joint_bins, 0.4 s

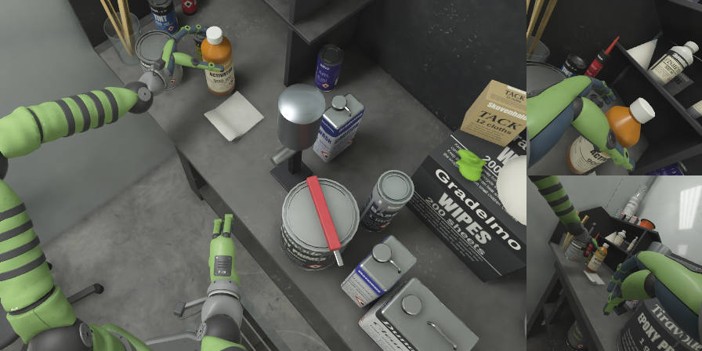R joints -32 24 18 131 -161 35 146, 462 196 160, 39 42 -82, 56 60 58, 24, tips 15 22 147, 23 61 143, 6 61 143. L joints -109 -32 -130 97 3 -23 33, 746 618 167, 90 -30 -31, -31 -95 0, 112, tips 15 23 143, 23 -104 144, 6 -104 144. Torso joints 501. Camera 344 -68 1182, 25 29 -92, 77 -64 0

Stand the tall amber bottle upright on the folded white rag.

128 127 128 128 129 127 128 53 128 128 128 128 128 128 128 128 128 127 120 135 123 143 126 106 242 128 128 128 128 128 128 128 128 128 127
